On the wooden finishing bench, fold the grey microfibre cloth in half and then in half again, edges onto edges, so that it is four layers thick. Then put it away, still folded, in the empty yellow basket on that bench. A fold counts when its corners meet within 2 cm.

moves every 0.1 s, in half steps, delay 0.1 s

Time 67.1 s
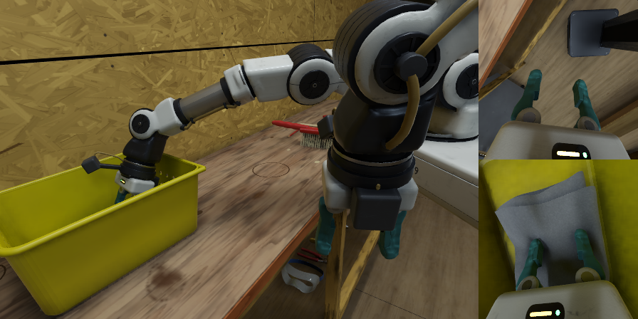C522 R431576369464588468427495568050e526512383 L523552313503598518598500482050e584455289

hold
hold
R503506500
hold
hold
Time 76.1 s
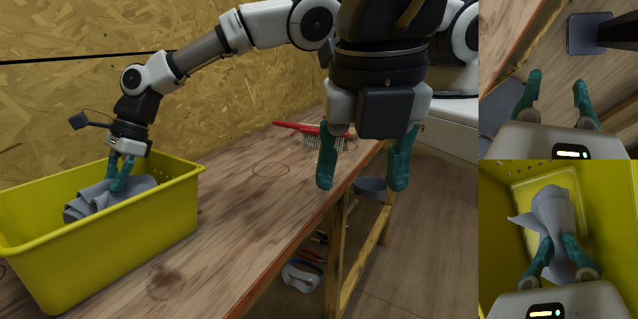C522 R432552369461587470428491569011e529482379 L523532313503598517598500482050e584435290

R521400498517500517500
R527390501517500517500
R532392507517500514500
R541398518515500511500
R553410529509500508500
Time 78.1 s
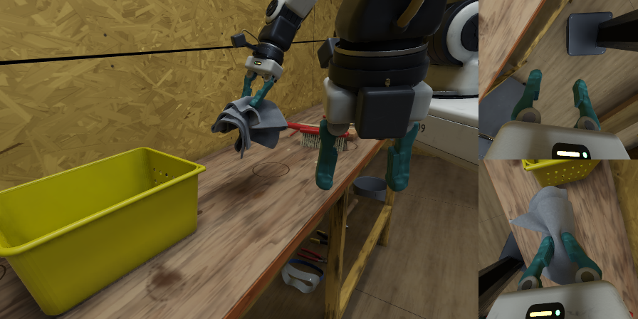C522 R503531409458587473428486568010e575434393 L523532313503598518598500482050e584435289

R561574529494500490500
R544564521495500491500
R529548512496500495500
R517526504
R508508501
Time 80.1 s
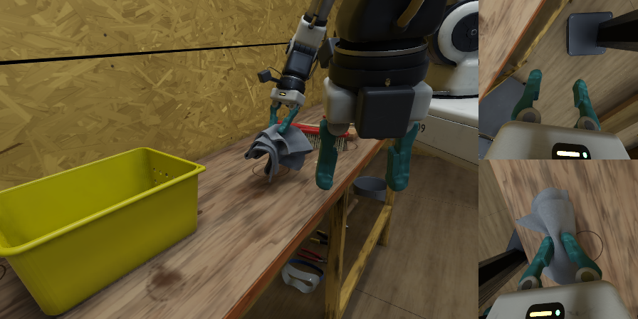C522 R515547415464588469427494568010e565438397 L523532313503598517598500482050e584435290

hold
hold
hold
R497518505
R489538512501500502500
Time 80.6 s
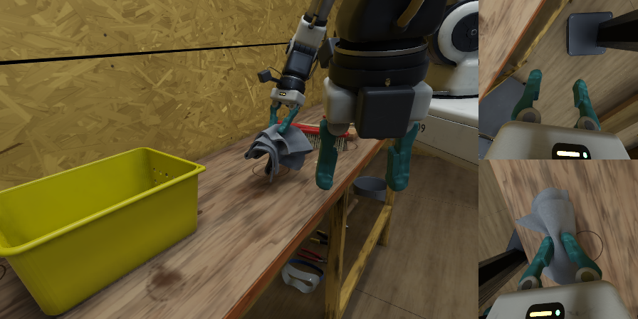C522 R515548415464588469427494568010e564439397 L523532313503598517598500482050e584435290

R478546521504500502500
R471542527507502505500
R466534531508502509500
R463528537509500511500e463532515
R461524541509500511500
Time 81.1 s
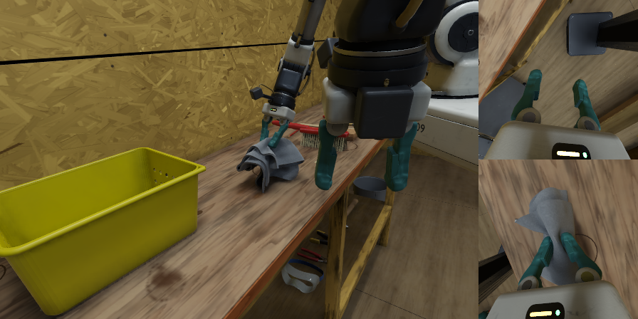C522 R508558421460587472428489568010e552447402 L523532313503598517598500482050e584435290

R460522542512500511500
R458520540512502511500
R458518540510502512500
R457516542512500514500
R458514543513500512500
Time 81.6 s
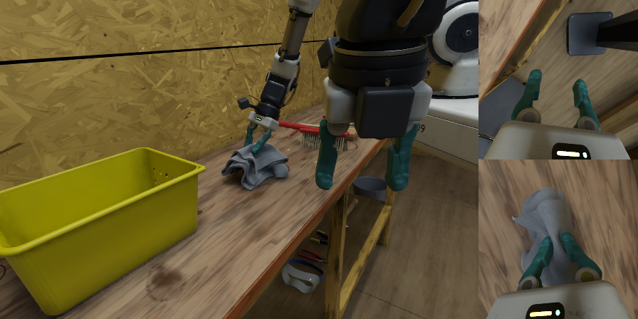C522 R496565432453586479429477567010e545456407 L523532313503598517598500482050e584435290

R458514543513500512500
R458514543510502512500
R457514542510500512500
R458514540509500511500
R466520534499500498500
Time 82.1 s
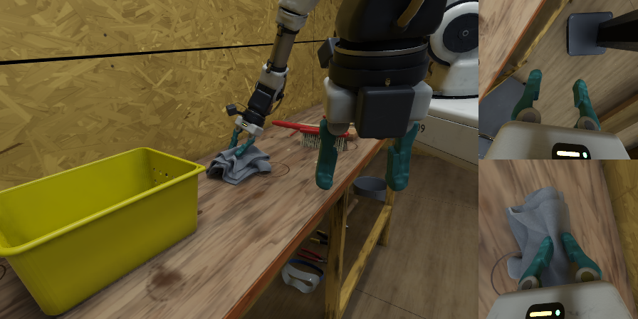C522 R485569443445582486432465564010e541464413 L523532313503598517598500482050e584435290

R478528524488502486500
R491528511479502478500
R500520500475500474500e486544514
R506514495475500474500e494536521
R508512494479500476500e497532521
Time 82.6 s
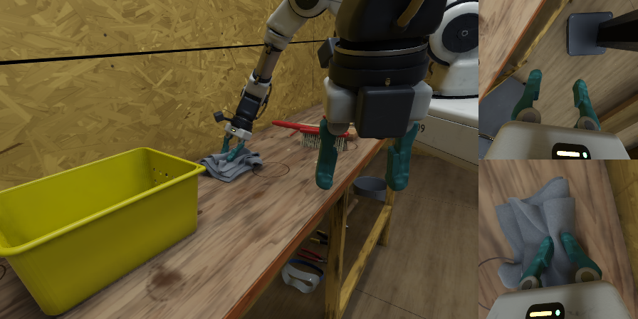C522 R481575447457587474428485568010e537475416 L523532313503598517598500482050e584435290

R506508495487500485500
R505506496
hold
hold
hold
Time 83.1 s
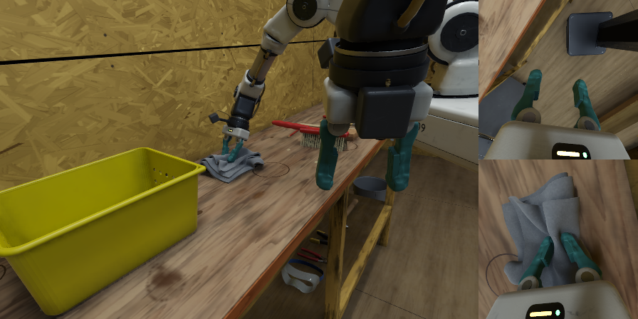C522 R481576447465588468428496569010e537478418 L523532313503598517598500482050e584435289

R502506496499500498540
R502508499e503508510
R498508501e504510515
R495508504e503510510
R494508505e502512512
R494508505e502512512
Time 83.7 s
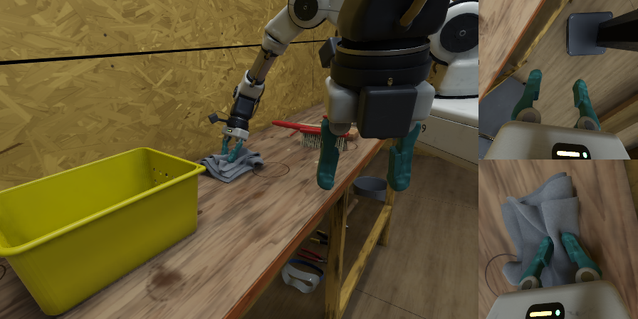C522 R481577448465588468428497569030e537479421 L523532313503598518598500482050e584435289

R495502504e505506512
R498494501e506498510
R500472500e513480510
R506452495503500500500e522458508
R529446473505500493500e525434489
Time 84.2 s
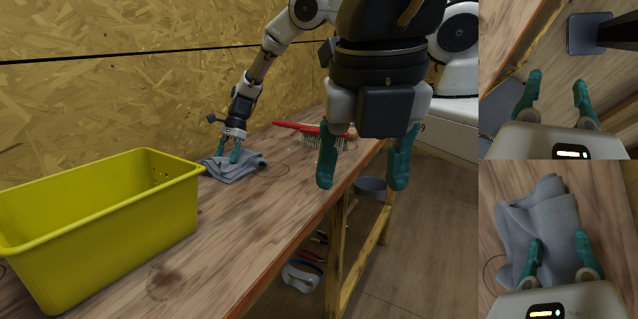C522 R479574448466588468428497569050e541476423 L523532313503598517598500482050e584435290

R551452452507498486500
R553466445507498486500
R542482457505500488500
R525492477
hold
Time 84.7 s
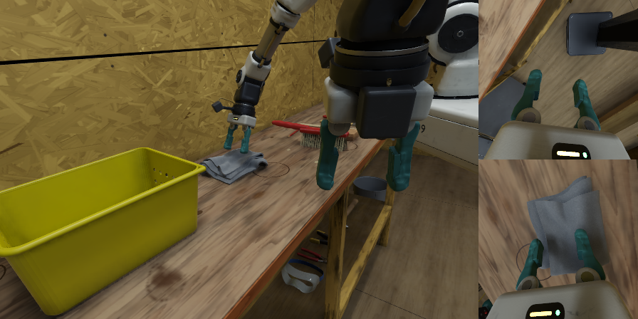C522 R489566439474592472428500569050e544462416 L523532313503598518598500482050e584435290

hold
hold
hold
hold
hold
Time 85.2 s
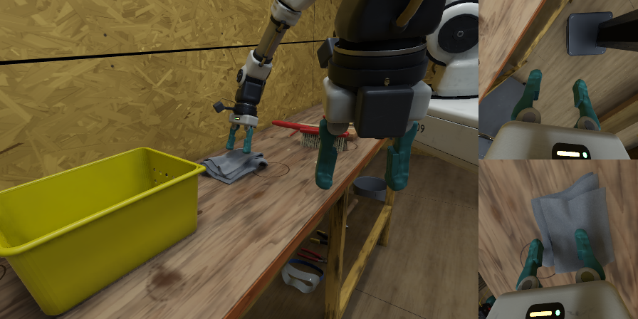C522 R490566439475593472428501569050e544462416 L523532313503598517598500482050e584435290

R503498497
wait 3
R500506497503498500500
R496522498508498501500
R494534500511500501500
R494540500511500501500
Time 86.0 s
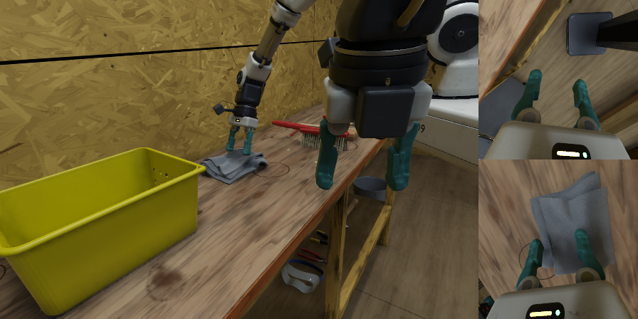C522 R489569438475593475427499568050e543464415 L523532313503598517598500482050e584435290

R497538500508500501500
R500534500
R503528500
R504518499
R503506497501500502500
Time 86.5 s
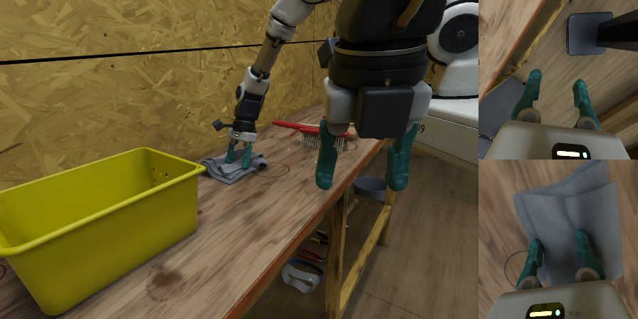C522 R488578439474594479427495568050e540469417 L523532313503598517598500482050e584435290

hold
hold
hold
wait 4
R504504499499500498490
R506504500499500498490
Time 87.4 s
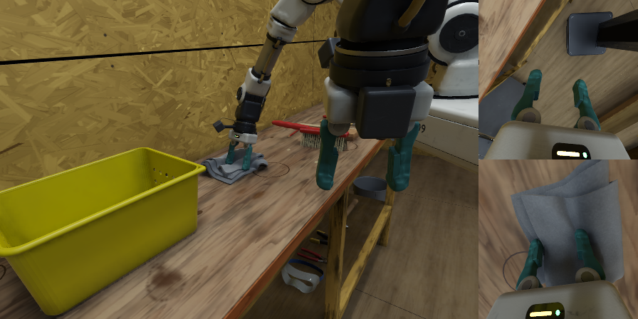C522 R488578439474594480427494568050e540469417 L523532313503598518598500482050e584435290

R504504499499500498490
R504502499500500500490
R502502499502500499490
R502504499502500499490
R503504497499500498490
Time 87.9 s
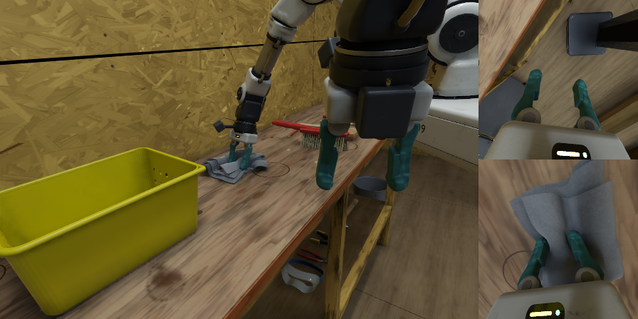C522 R488578439474595481427494568024e540469416 L523532313503598517598500482050e584435290

R503502497499500498490
R503502497500500500490
R503502497500500500491
hold
hold
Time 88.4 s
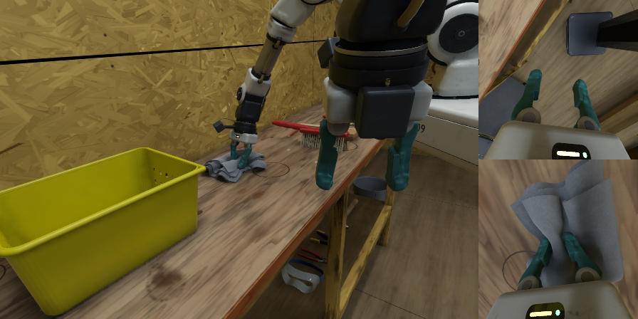C522 R489578439474595480427494568014e540469417 L523532313503598517598500482050e584435290

hold
R495480504500500500494
R489454509501500502500
R482424513504500505500
R481406511504500507500
R480396501506500510500
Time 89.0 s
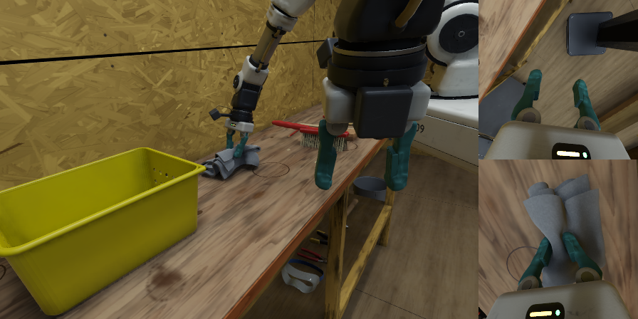C522 R485565441471594482428491568014e543462413 L523532313503598517598500482050e584435290

R482394491509500511500
R482394481509500511500
R482394473509500514500
R479400463509498514500
R472406451508498512500
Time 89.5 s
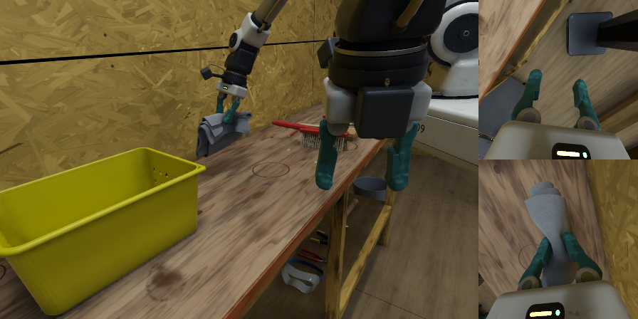C522 R480538436461592489429478567014e553447404 L523532313503598517598500482050e584435290

R462418440508500512500
R458428431506500510500
R454436427506498510500
R451442424506498510500
R446456420505500509500
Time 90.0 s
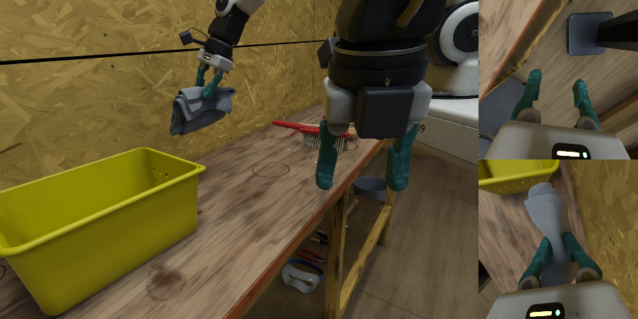C522 R468520419454588494431469565014e558442393 L523532313503598517598500482050e584435290

R443470417502500506500
R437484417502500506500
R436494415
R435498416
R435500416501500504500
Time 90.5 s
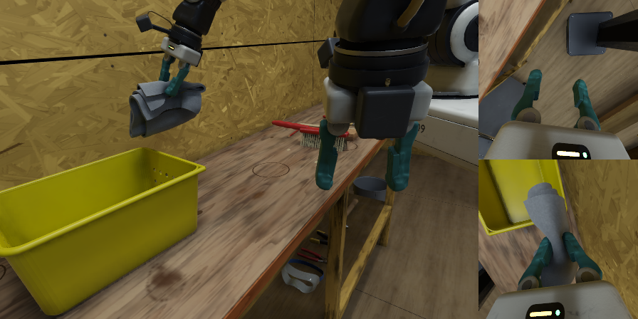C522 R452517398451587495432466565014e550447385 L523532313503598517598500482050e584435290

R435500416
R436502418503500503500
R439502421503500503500
R441502424
R452500441501500504500
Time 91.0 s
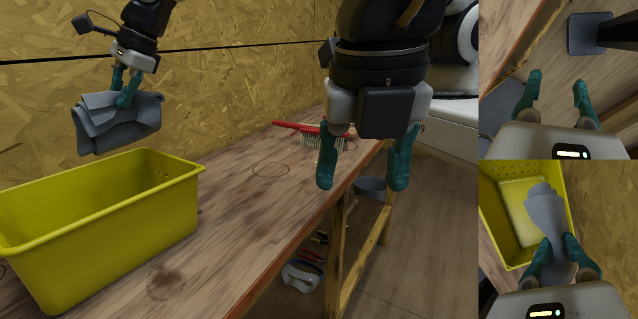C522 R435517377451587496432464564014e539461376 L523532313503598517598500482050e585435290

R468500459
R485498479
hold
R501498502
hold
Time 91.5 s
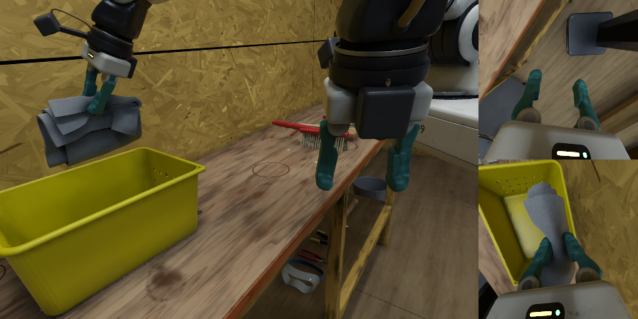C522 R430518371449586496433463564014e535467374 L523532313503598517598500482050e585435290

R501498502501500502500
R503498500
hold
hold
hold
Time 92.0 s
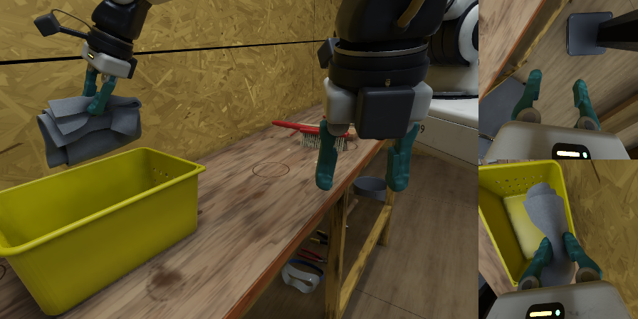C522 R430518371449586496433463564014e536467374 L523532313503598518598500482050e585435290

hold
hold
hold
hold
R500520503
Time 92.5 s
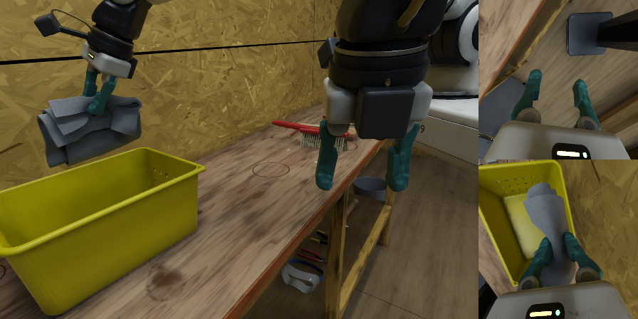C522 R430518371449586496433463564014e535467374 L523532313503598518598500482050e585435290

R500544506
R498560507500500500500
R497560505
R497562505
R497562505500500500500
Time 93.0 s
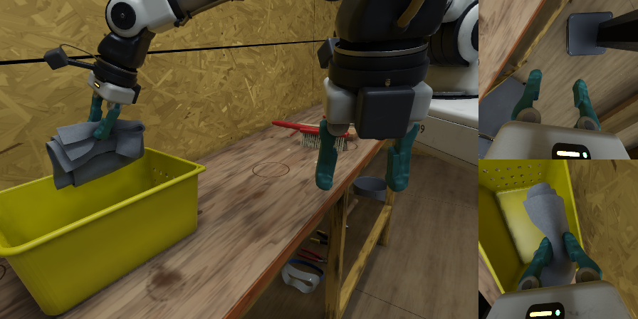C522 R429532372450586496432463564014e533473375 L523532313503598518598500482050e585435290

R497562505
R497562505498500501500
R498564507497498500500
R498560504
R510554494495500494500
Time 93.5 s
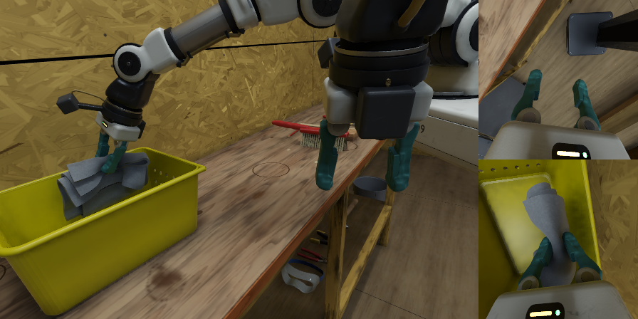C522 R427549374451587495431465564014e529482376 L523532313503598518598500482050e585435290

R526546478488500489500
R540536466484500484500
R546528458480500480500
R550526457479500478500
R550528457478500477500
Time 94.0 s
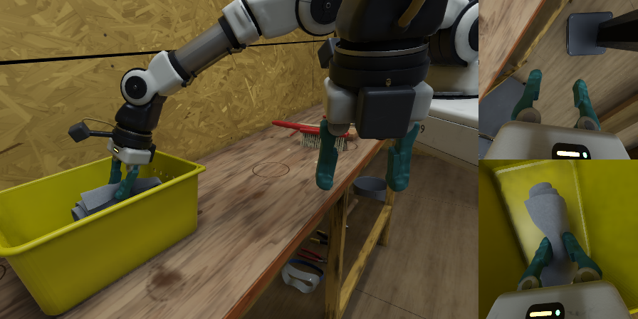C522 R436559365463591483428484568014e529483376 L523532313503598518598500482050e585435290

R549528459478500477500
R544532463481500477500
R526544481487500485500
R503552500495500494500
R486550514503500503500
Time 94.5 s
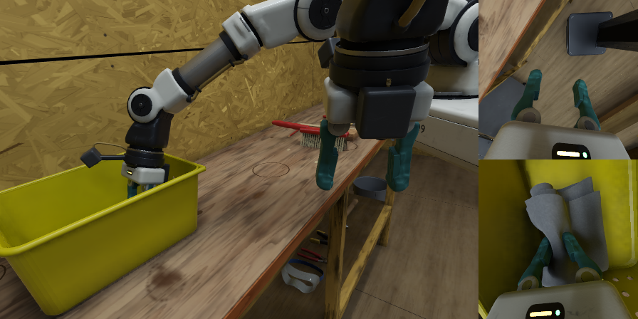C522 R443570359477593471427503569013e527489378 L523532313503598518598500482050e585435290

R483540520505500506500
R489522515502500506500
hold
hold
hold
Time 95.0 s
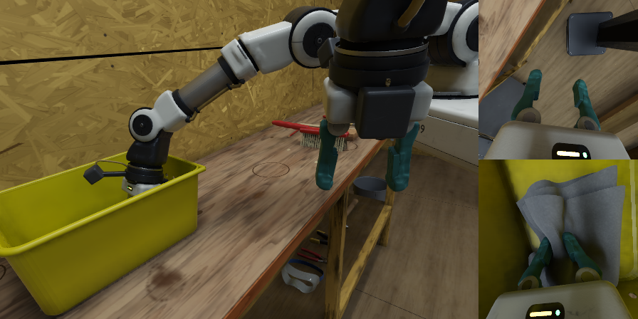C522 R441576361474593473427499568013e526496379 L523532313503598517598500482050e585435290

hold
R501502502
R500504503
hold
hold
hold
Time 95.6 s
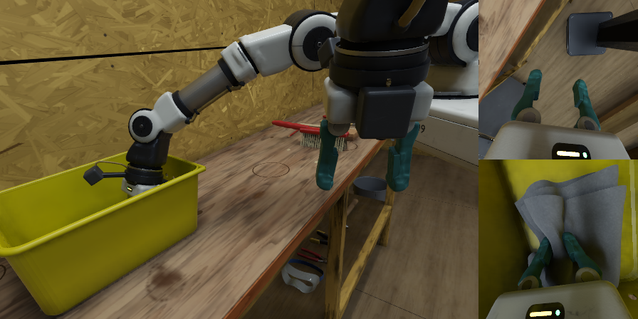C522 R440576362474593473427499568013e526497379 L523532313503598518598500482050e584435290

R501502502500500500540
R503502503500500500540
R503500503500500500540
R500500503500500500540
R500502503500500500534
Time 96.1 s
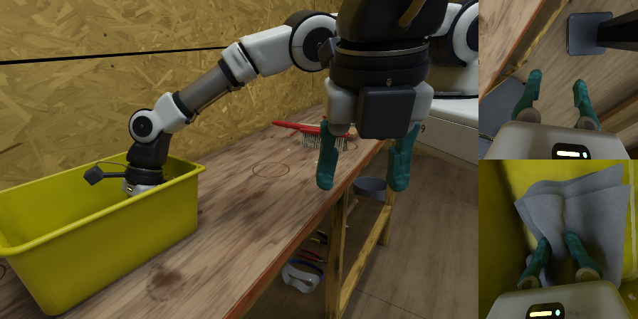C522 R440576362474593473427499568043e526498379 L523532313503598518598500482050e584435290

hold
hold
R504496502
R504476502
R503452500
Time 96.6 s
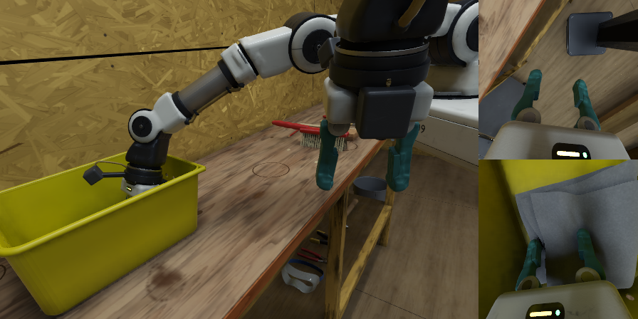C522 R440575362474593473427499568056e526497379 L523532313503598518598500482050e584435290

R499422498505500506500
R497404500512500511500
R494394500516500516500
R493394501518500519500
R501394502517500517500
